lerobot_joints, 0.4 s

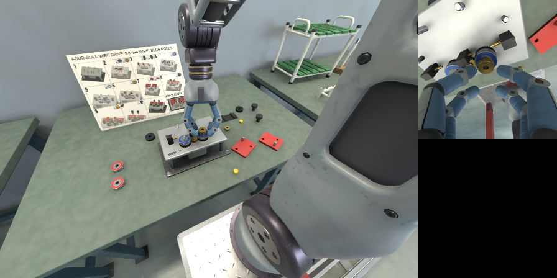R joints -3 0 128 7 67 112, 613 46 139, -25 10 -96, -37 -93 0, 29, tips 19 -23 146, 18 22 146, -18 21 146, -18 -21 146. Torso joints 292. Base. Head -24 48. Camera 316 158 443, 61 -27 -74, -41 -91 0
{"j1.pos": -3.4, "j2.pos": -0.1, "j3.pos": 127.6, "j4.pos": 7.1, "j5.pos": 66.9, "j6.pos": 111.6, "grip.pos": 23, "thumb_x.pos": 18.7, "thumb_y.pos": -23.2, "thumb_z.pos": 146.4, "index_x.pos": 18.4, "index_y.pos": 22.2, "index_z.pos": 146.1, "middle_x.pos": -18.4, "middle_y.pos": 21.0, "middle_z.pos": 146.4, "ring_x.pos": -18.4, "ring_y.pos": -21.4, "ring_z.pos": 146.4, "t1.pos": 292.4, "forward.pos": 0.0, "left.pos": 0.0, "turn_left.pos": 0.0, "pan.pos": -24.1, "tilt.pos": 47.9}

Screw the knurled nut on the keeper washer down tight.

{"j1.pos": -11.4, "j2.pos": 0.3, "j3.pos": 127.3, "j4.pos": -7.0, "j5.pos": 67.2, "j6.pos": 69.8, "grip.pos": 23, "thumb_x.pos": 18.5, "thumb_y.pos": -23.6, "thumb_z.pos": 146.4, "index_x.pos": 18.4, "index_y.pos": 22.4, "index_z.pos": 146.0, "middle_x.pos": -18.4, "middle_y.pos": 22.0, "middle_z.pos": 146.7, "ring_x.pos": -18.4, "ring_y.pos": -22.5, "ring_z.pos": 146.7, "t1.pos": 292.4, "forward.pos": 0.0, "left.pos": -0.1, "turn_left.pos": 0.0, "pan.pos": -24.2, "tilt.pos": 47.9}
